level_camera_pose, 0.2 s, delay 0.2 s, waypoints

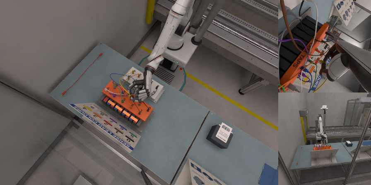R -15 909 310, -88 19 -44, 46 10 -88, 0, tips 26 51 155, 26 77 157, 9 64 89, -14 62 79, -31 60 72. Base. Camera 1113, 5 94 35, 100 -5 0
R496727327412519456546510412000t500500500i500500500m500500500r500500500l500500500 B500500500

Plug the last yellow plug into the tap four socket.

R497734327412520456546510412000t500510496i502490495m500500499r499500499l501500500
